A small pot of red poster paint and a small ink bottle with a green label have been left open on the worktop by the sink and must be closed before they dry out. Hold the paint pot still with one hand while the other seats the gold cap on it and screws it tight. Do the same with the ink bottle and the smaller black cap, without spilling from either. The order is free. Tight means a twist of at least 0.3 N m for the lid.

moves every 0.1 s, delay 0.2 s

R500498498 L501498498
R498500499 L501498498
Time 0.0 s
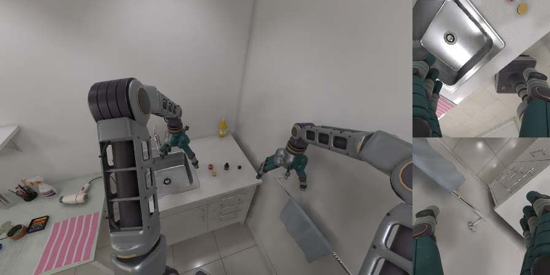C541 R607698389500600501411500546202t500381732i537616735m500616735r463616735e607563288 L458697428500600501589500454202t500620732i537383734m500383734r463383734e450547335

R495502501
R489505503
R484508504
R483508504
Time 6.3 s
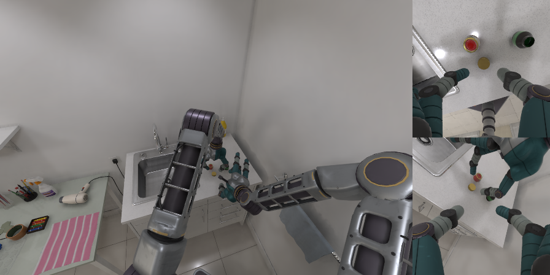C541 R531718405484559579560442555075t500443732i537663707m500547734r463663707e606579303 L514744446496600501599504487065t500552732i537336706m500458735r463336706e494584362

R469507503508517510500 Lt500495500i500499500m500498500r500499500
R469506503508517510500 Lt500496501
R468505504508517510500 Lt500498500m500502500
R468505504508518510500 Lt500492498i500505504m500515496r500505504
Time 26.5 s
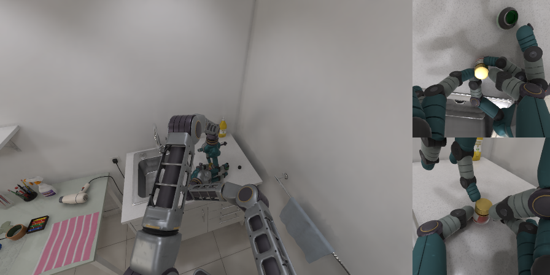C541 R508757459541534585591484463033t500468731i537624732m500530733r463629730e549661335 L510747460499600504542504409030t500531731i537341711m500472733r463343713e480595371

L499498498500544500500i500511507m500533486r500504503
L500498498500545500500i500511507r500502501e478511507
L500499498500545500500t500479493i500511507m500533487
L500499499500545500500t500480493i500511506m500532487
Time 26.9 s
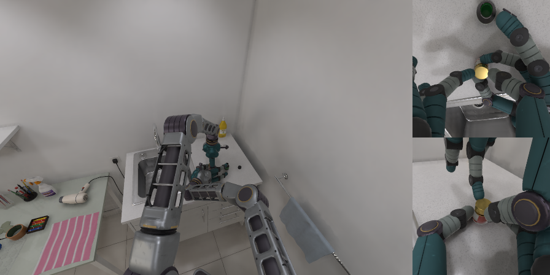C541 R508757459541534585591484463033t500468731i537624732m500530733r463628730e549661335 L510747460500600504498504400029t500530730i537353719m500473733r463357724e475595371

L500499499500544500500i500511506r500504502
L500499499500542500500t500483494i500509504m500527490r500505503
L500499499500528500500t500493498i500499500m500512497r500502501
L500499499500510500500t500501500i500493497m500499500r500497498
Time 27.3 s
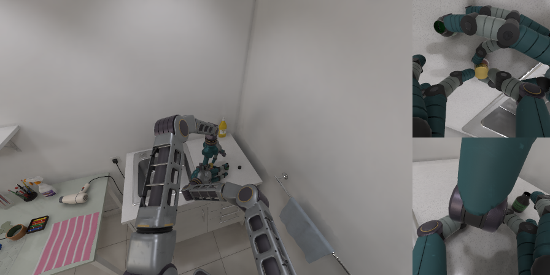C541 R508757459540535585591484463033t500468731i537624732m500530733r463628730e549661335 L510747460502600503440504420029t500530731i537365726m500473733r463357724e466598373

hold
Lt500502500m500499500
Lt500502500i500499499m500499500
Lt500505500i500498498m500496500r500498499
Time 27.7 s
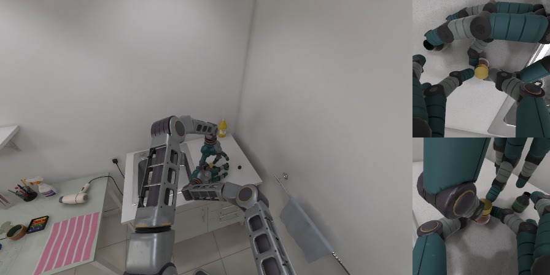C541 R508757459541535585591484463033t500468731i537624732m500530733r463628730e549661335 L510748460503600502416504446033t500532731i537363726m500470734r463359724e463600374

Lt500509500i500486491m500491500r500489492
Lt500508501i500482488r500484488
Lt500505501i500483488m500495501r500484488
L500497498500499500500i500486489m500498501r500488490
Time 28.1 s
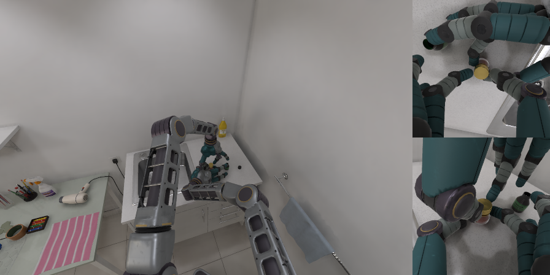C541 R508757459541535585591484463033t500468731i537624732m500530733r463628730e549661335 L510748460503600502417504445041t500536731i537359724m500467734r463355722e464600374

L501495498500484500500i500490492r500493494
L501493498500464500500
L501491498500454500500r500494495
L500491498500453500500i500499499
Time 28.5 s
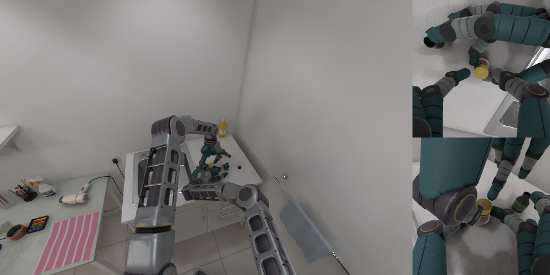C541 R509757459541535585591484463033t500468731i537624732m500530733r463628730e549661335 L510747460503600502423504436052t500541732i537339709m500461735r463340711e465599374

L500491499500454500500i500499499r500497497
L501491499500456500500
L501493499500471501500
L501496499500490501500
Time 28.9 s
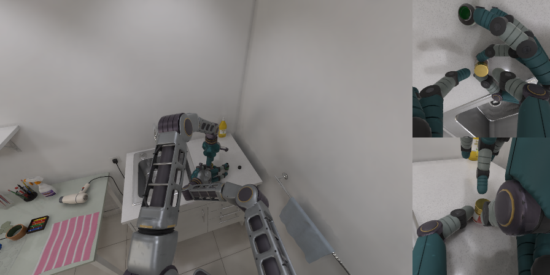C541 R508757459541535585591484463033t500468731i537624732m500530733r463628730e549661335 L510744460501600504485504401052t500541732i537337707m500461735r463335706e472594371

hold
hold
Lt500498500m500502500
L500498498t500493500m500507500
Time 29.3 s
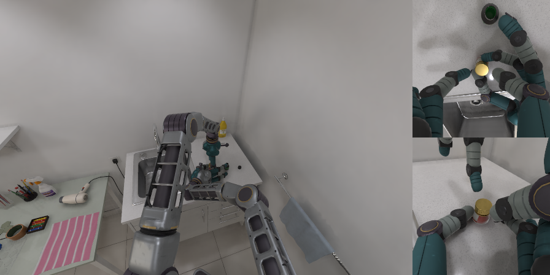C541 R508757459541535585591484463033t500468731i537624732m500530733r463628730e548661335 L510743460500600504513504401052t500541732i537336707m500461735r463336707e476592370

Lt500488500m500512500
Lt500488500m500512500
L500498499t500488500m500512500
Lt500498499m500503499
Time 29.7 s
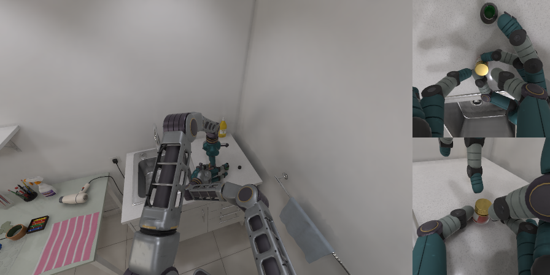C541 R508757459541535585591484463033t500468731i537624732m500530733r463628730e549661335 L510743460500600504512504401041t500536732i537336707m500467735r463336707e476592370

Lt500491497i500505504m500513495r500505504
Lt500497500i500499500m500503500r500499500
hold
Lt500499502m500499503
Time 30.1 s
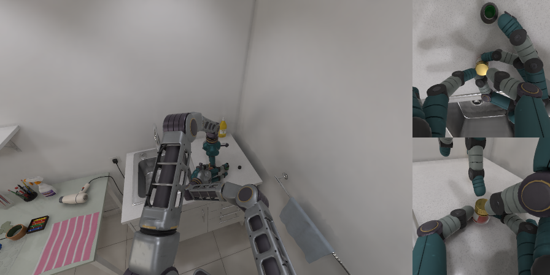C541 R508757459541535585591484463033t500468731i537624732m500530733r463628730e549661335 L510743460500600504512504401021t500527731i537337707m500478733r463337708e476593370

Lt500497499i500501501m500505498r500500501
Lt500488495i500509507m500519492r500508507
Lt500499500i500501500m500502500r500501500
Lt500495498i500504503m500506498r500502502
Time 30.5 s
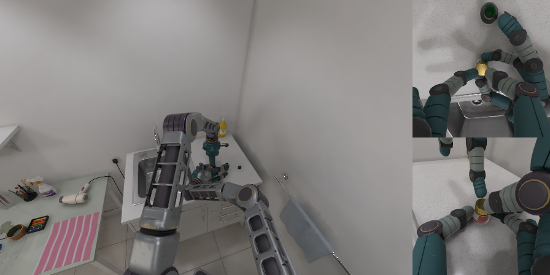C541 R508757459541535585591484463033t500468731i537624732m500530733r463628730e549661335 L510743460500600504512504401014t500523732i537336706m500481734r463336706e476592370

Lt500505503i500494496m500491505r500492493
L500501498t500502502r500496496
L500505498t500503502m500494503r500494495
L500508498t500501500i500499500m500501500
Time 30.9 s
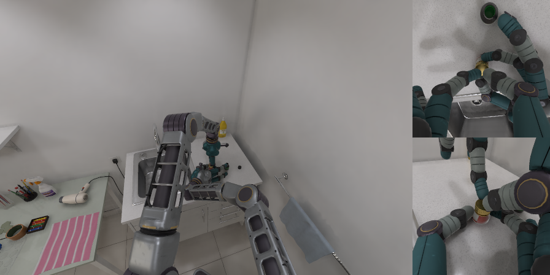C541 R508757459541535585591484463033t500468731i537624732m500530733r463628730e549661335 L510743460500600504511504401004t500519730i537338708m500487733r463340710e476592370

L500510498t500499500m500499501
L500514498t500496499i500502502m500503499r500496496
L500518497499501500500t500490497i500506505m500512496r500502501e498519508
Re503506499 L500519497499509500500t500482493i500509508m500523490r500506505
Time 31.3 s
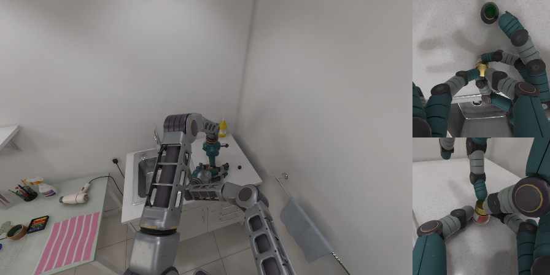C540 R508757460540535585591484463033t500468731i537624732m500530733r463628730e549661335 L510745461500600505512505401008t500522731i537336707m500485733r463339710e477594372

L499519498500520500500t500477491i500512509m500530486r500509507
L498517501501526500500t500482493i500510508m500522489r500507506
L498516501501527500500t500484495i500508506m500520491r500506505
L498516501502527500500t500486495i500503502m500519492r500504503
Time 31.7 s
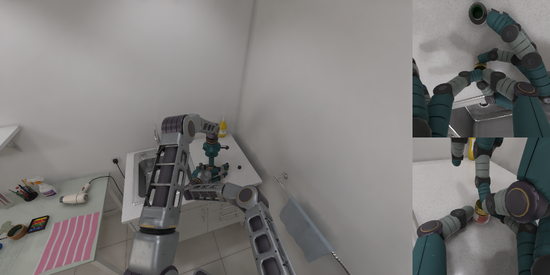C540 R508757460540535585591484463033t500468731i537624732m500530733r463628730e549662336 L510746461501600503491503400000t500515728i537350719m500494729r463351719e474596374

L498516501502527500500i500502501m500518492
L497516501502527500500t500486495m500517492r500503502
L496516502502528500500t500487495i500503502r500502501
L496516502502528499500i500505503m500516493
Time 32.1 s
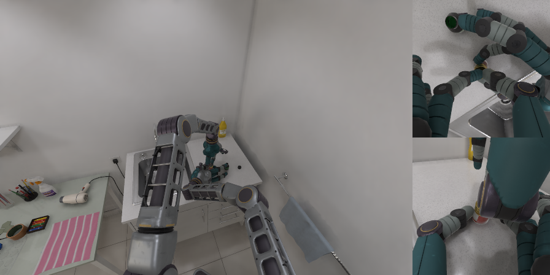C540 R508757461541535585591484463033t500468731i537624732m500529733r463628730e549662336 L511745461502600501452502412000t500516728i537357724m500494729r463356723e470598375

L495516502502526499500t500487496r500502501
L496516502502518500500r500504502
Li500503501m500517493r500505503
Li500503501r500505503
